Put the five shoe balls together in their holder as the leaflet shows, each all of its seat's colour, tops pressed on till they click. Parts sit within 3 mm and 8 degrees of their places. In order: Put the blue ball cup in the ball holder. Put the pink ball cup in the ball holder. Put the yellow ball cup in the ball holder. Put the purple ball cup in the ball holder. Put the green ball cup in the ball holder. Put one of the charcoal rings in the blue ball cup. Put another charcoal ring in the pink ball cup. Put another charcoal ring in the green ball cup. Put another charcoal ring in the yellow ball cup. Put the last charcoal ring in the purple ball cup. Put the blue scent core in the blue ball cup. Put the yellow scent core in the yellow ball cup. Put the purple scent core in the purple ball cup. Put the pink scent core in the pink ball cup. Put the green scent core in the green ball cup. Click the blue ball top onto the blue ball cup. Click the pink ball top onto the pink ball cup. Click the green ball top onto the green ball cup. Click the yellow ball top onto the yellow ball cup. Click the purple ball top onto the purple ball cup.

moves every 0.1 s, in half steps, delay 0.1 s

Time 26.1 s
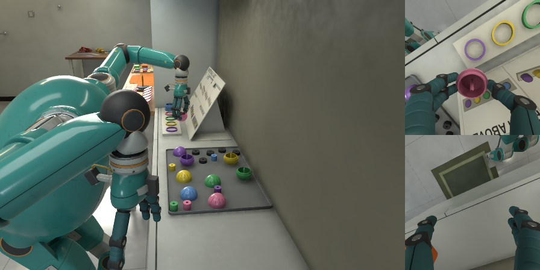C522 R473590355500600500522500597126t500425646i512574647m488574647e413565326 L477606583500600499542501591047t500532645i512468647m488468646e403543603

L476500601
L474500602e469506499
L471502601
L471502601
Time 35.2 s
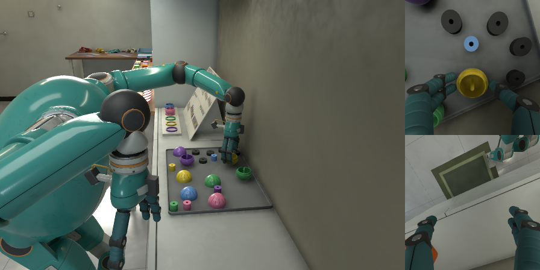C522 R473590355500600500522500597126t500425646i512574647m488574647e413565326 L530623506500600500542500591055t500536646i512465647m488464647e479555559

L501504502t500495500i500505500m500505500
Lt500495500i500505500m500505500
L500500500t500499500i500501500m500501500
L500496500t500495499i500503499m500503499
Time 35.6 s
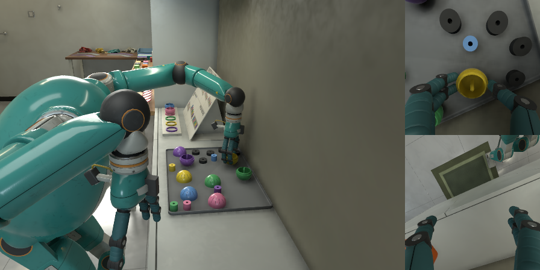C522 R473590355500600500522500597126t500425646i512574647m488574647e413565326 L530624506500600500542500591050t500534646i512467647m488468647e479555559

L500488500t500491498i500506499m500506499
L500476500t500488497i500509498m500508498
L501462502
L501452502t500489498i500510499m500509499
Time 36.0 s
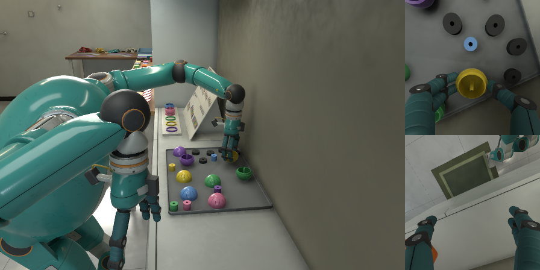C522 R473590355500600500522500597126t500425646i512574647m488574647e413565326 L530619506500600500542500591048t500533645i512467646m488468646e479552559

L501452502t500489498
L500460500
L500478500i500509498
hold
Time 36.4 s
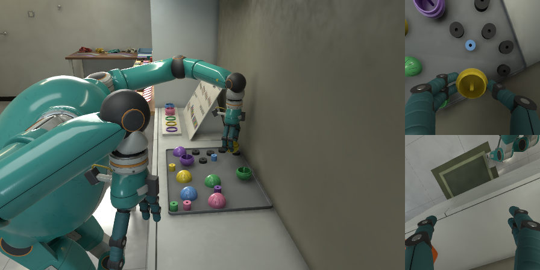C522 R473590355500600500522500597126t500425646i512574647m488574647e413565326 L530610506500600500542500591048t500533645i512468647m488468647e478549559

hold
L483486510
L462472522
L438474537
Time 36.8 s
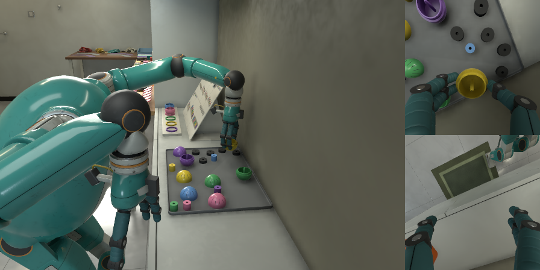C522 R473590355500600500522500597126t500425646i512574647m488574647e413565326 L526607509500600500542500591048t500533645i512468647m488468647e475547563

L422486551
L414494561
L413500569e425484581
L420500574499500503500
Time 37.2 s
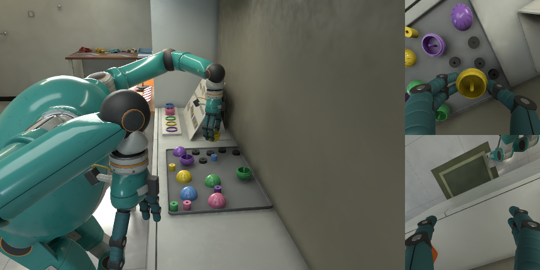C522 R473590355500600500522500597126t500425646i512574647m488574647e413565326 L508605522501600500542500591048t500533645i512468647m488468647e462543580

L428498579
L436500586
L441504593
L446506597
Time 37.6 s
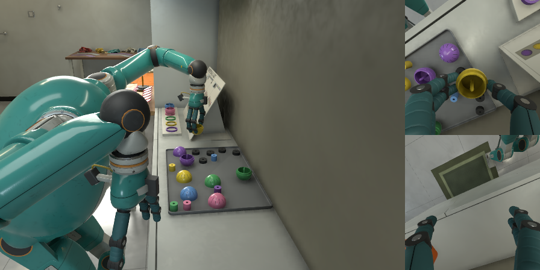C522 R473590355500600500522500597126t500425646i512574647m488574647e413565326 L493605541500600499542500591048t500533645i512468647m488468647e442543595

L451508599
L455504600
L457498599501500502500
L457498599
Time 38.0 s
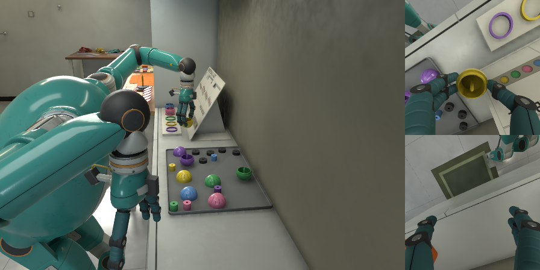C522 R473590355500600500522500597126t500425646i512574647m488574647e413565326 L483606563500600499542501591048t500533645i512468647m488468647e420544602

L458500601
L460502600
L462506599
L461514593
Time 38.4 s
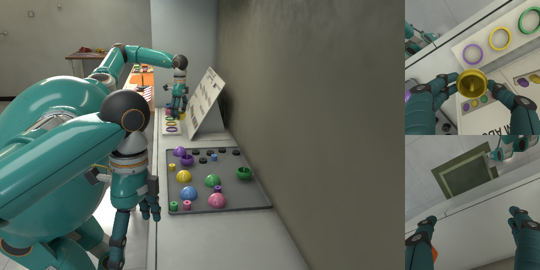C522 R473590355500600500522500597126t500425646i512574647m488574647e413565326 L474607585499600499542501591048t500533645i512468647m488468647e402543603

L461522582501500502500e450504496
L472532555
L486536526
L493524510
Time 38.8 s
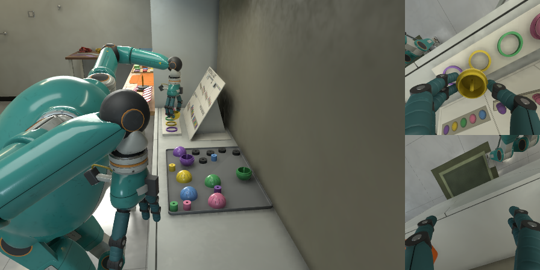C522 R473590355500600500522500597126t500425646i512574647m488574647e413565326 L468613598499600499542501591048t500533645i512468647m488468647e395543603

hold
hold
hold
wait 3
L493502510
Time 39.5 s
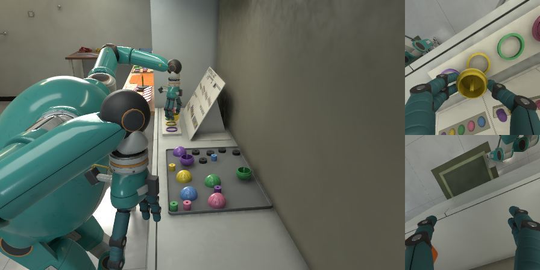C522 R473590355500600500522500597126t500425646i512574647m488574647e413565326 L467614598499600499542501591048t500533645i512468647m488468647e395543603

L486506522
L483512525
L485518520
L489520514
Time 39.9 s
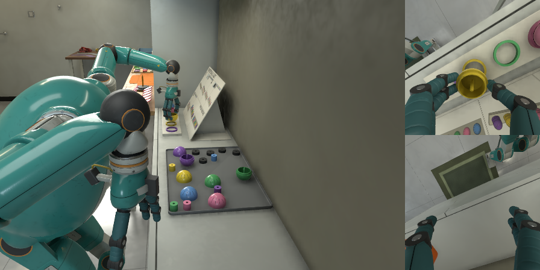C522 R473590355500600500522500597126t500425646i512574647m488574647e413565326 L464617603499600499542501591048t500533645i512468647m488468647e392543602

L493518508
L495516504
L499514503
L500510500
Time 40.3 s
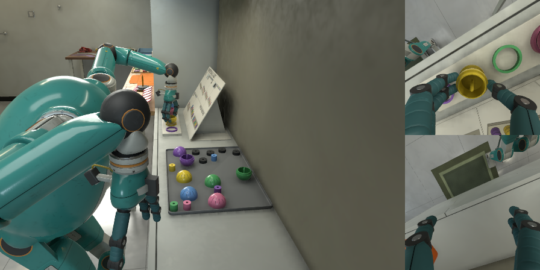C522 R473590355500600500522500597126t500425646i512574647m488574647e413565326 L463620604499600499542501591048t500533645i512468647m488468647e392543602

L500506500
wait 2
L500500500
hold
Lt500491499i500507499m500506499
L500502500t500497500i500502500m500502500
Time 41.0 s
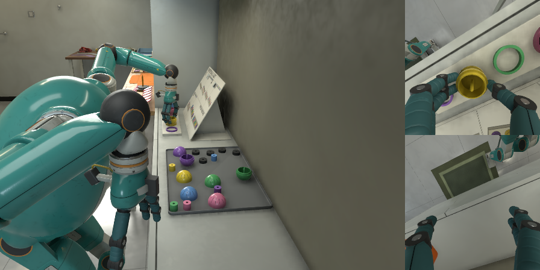C522 R473590355500600500522500597126t500425646i512574647m488574647e413565326 L463621604499600499542501591048t500533645i512468647m488468647e392543602

Lt500501500i500499500m500499500
L499504498t500502500i500498500m500498500
Lt500503500i500497500m500497500
Lt500504500i500496500m500496500
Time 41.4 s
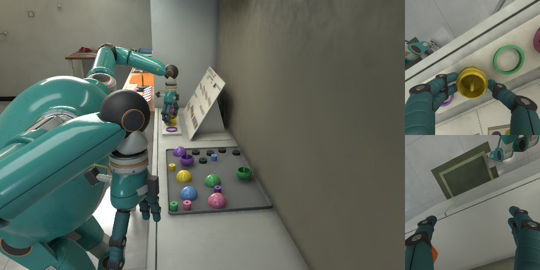C522 R473590355500600500522500597126t500425646i512574647m488574647e413565326 L463622604499600499542501591051t500535646i512466647m488467647e392543602

L500496500t500506500i500494500m500493500
L499484498
L499470498i500497500m500496500
L502452495
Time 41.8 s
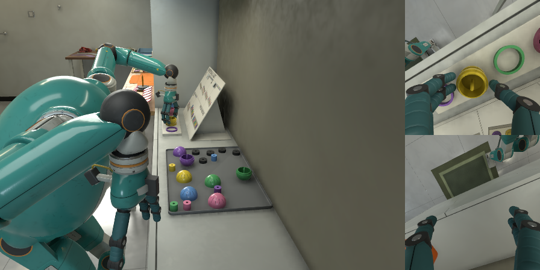C522 R473590355500600500522500597126t500425646i512574647m488574647e413565326 L463619604499600499542501591062t500540646i512461647m488461647e391543602

L505440487
L511446457
L519460425
L522476404500500500500
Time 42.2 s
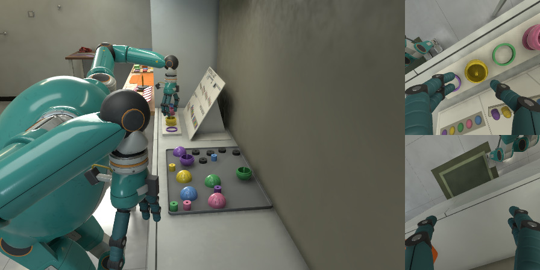C522 R473590355500600500522500597126t500425646i512574647m488574647e413565326 L465608597499600500542501591064t500541646i512460647m488460647e392542602

L523490397
L524500399
L527504400
L525502401
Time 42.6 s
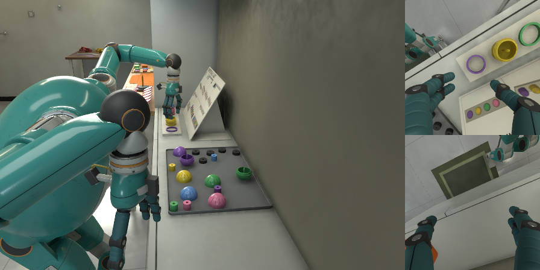C522 R473590355500600500522500597126t500425646i512574647m488574647e413565326 L470606574499600500542500591064t500541646i512460647m488460647e404543603

L523500401499500498500
L523502401e584496490
L528504402e594494484
L529500399
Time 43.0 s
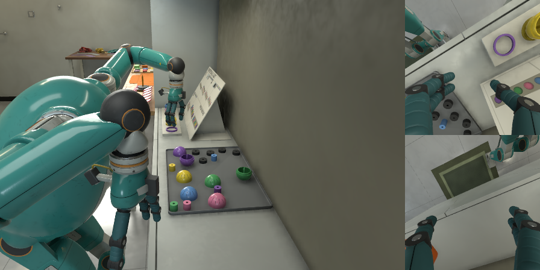C522 R473590355500600500522500597126t500425646i512574647m488574647e413565326 L475606552500600500542500591064t500541646i512460647m488460647e423542601

L526498398
L527496395
L524500394
L523502397e595494439
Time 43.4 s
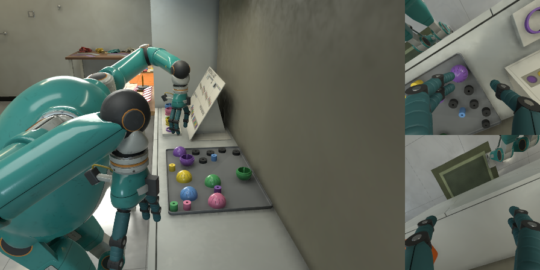C522 R473590355500600500522500597126t500425646i512574647m488574647e413565326 L481606529500600500542500591064t500541646i512460647m488460647e447543592

L525504401e586492434
L523512406499500498500
L521524416
L514532443
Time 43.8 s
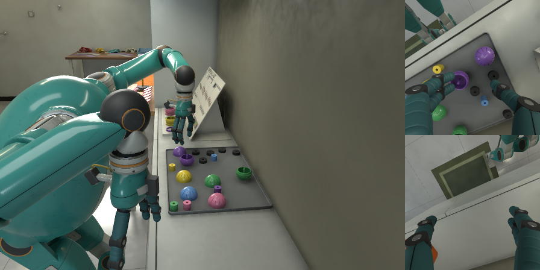C522 R473590355500600500522500597126t500425646i512574647m488574647e413565326 L487608508500600500542500591064t500541646i512460647m488460647e465543576

L507532473
L502520490
hold
hold
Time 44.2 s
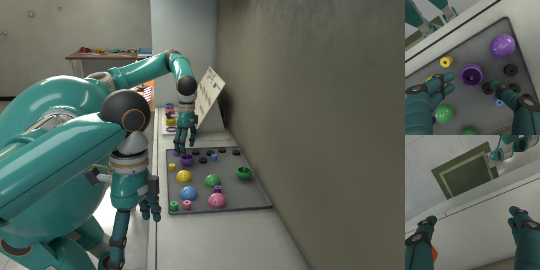C522 R473590355500600500522500597126t500425646i512574647m488574647e413565326 L488613502500600500542500591064t500541646i512460647m488460647e469545573

hold
hold
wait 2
L502514499
L504526498
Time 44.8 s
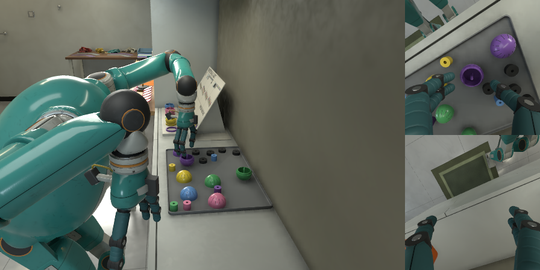C522 R473590355500600500522500597126t500425646i512574647m488574647e413565326 L488614502500600500542500591064t500541646i512460647m488460647e469546573

L504534498
L502534499
L501526497
L501516497
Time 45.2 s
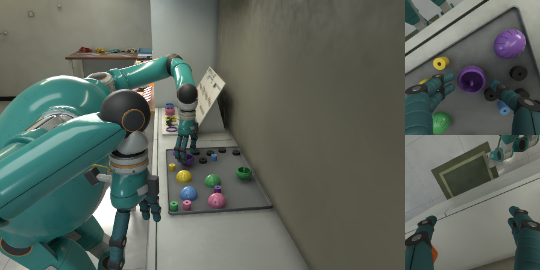C522 R473590355500600500522500597126t500425646i512574647m488574647e413565326 L489621501500600500542500591064t500541646i512460647m488460647e470550572

hold
L500502500
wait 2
L500502500t500495500i500505500m500505500
L500504500
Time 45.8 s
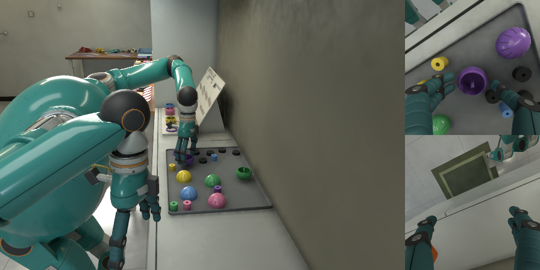C522 R473590355500600500522500597126t500425646i512574647m488574647e413565326 L489622501500600500542500591063t500540646i512461647m488460647e471550572

L498504501t500495500i500505500m500505500
L498504501t500495500i500505500m500505500
L500504500t500495500i500505500m500505500
Lt500495500i500505500m500505500
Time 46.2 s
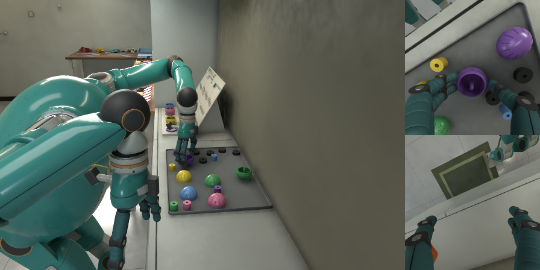C522 R473590355500600500522500597126t500425646i512574647m488574647e413565326 L488623501500600500542500591051t500535646i512466647m488466647e471551572

Lt500500499i500500499m500501500
L500498500t500495499i500503499m500503499
L500484500t500491498i500506499m500506499
L498466501t500487498i500509499m500509498e494476501
L498456501e491466500
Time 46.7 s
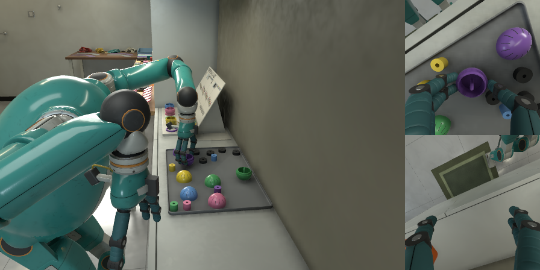C522 R473590355500600500522500597126t500425646i512574647m488574647e413565326 L488621501500600500542500591049t500533645i512467646m488467647e470548572

L498454501i500510498m500509498e492474502
L500470500
hold
hold
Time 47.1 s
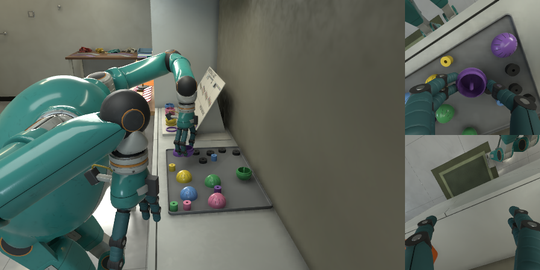C522 R473590355500600500522500597126t500425646i512574647m488574647e413565326 L488613501500600500542500591048t500533646i512467646m488468646e469545573

hold
L498480510
L496462524
L488462552
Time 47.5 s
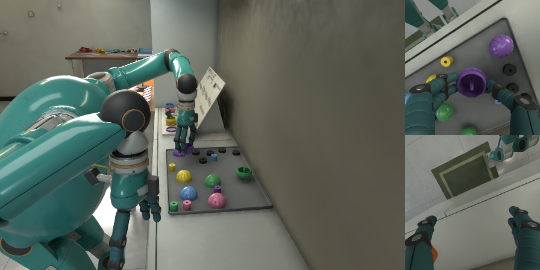C522 R473590355500600500522500597126t500425646i512574647m488574647e413565326 L488609504500600500542500591048t500533646i512468646m488468646e466543575

L483474578
L477486590
L475492590
L474496591
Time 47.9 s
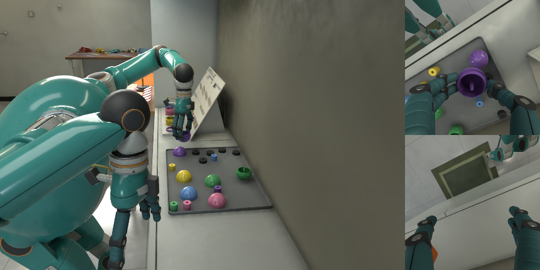C522 R473590355500600500522500597126t500425646i512574647m488574647e413565326 L483605522501600499542500591048t500533646i512468646m488468646e450542590

L472498592
L473500594
L475502595
L476504597503500501500
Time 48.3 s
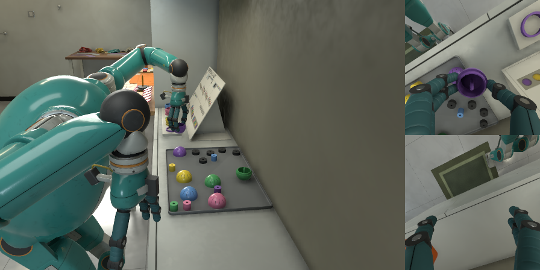C522 R473590355500600500522500597126t500425646i512574647m488574647e413565326 L477605543500600499542500591048t500533646i512468646m488468646e429543600

L473502596
L474498593
L476500592
L476516586
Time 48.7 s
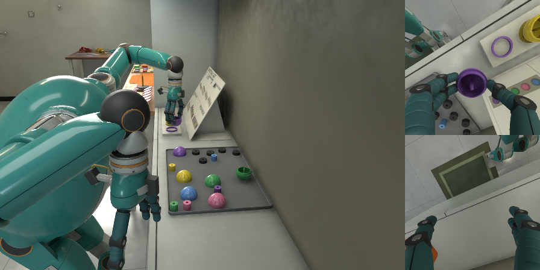C522 R473590355500600500522500597126t500425646i512574647m488574647e413565326 L471605564500600500542500591048t500533646i512468646m488468646e408543603

L478530572
L487536548e467506500
L496534526
L500520509
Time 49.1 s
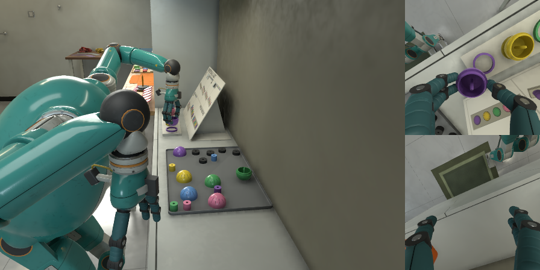C522 R473590355500600500522500597126t500425646i512574647m488574647e413565326 L468613576500600500542500591048t500533646i512468646m488468646e400543603

L499506503
hold
hold
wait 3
L496504515
